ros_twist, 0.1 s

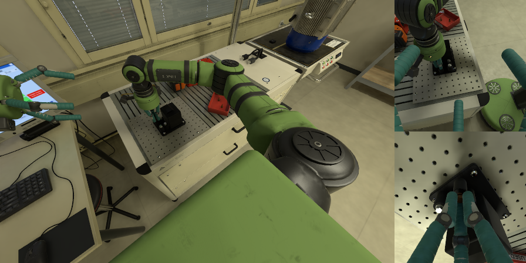R 525 -122 64, 0 0 -100, 100 -9 0, 9. L 466 43 305, -17 -89 -43, -92 -2 39, 102. Camera 107 -43 521, 45 -34 -83, -60 -80 0

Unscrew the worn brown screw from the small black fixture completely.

right_twist: {linear: {x: 0.000, y: 0.000, z: 0.000}, angular: {x: 0.00, y: 0.00, z: 2.05}}
right_gripper: {position: 0.000}
left_twist: {linear: {x: 0.000, y: 0.000, z: 0.000}, angular: {x: 0.00, y: 0.00, z: 0.00}}
left_gripper: {position: 0.102}
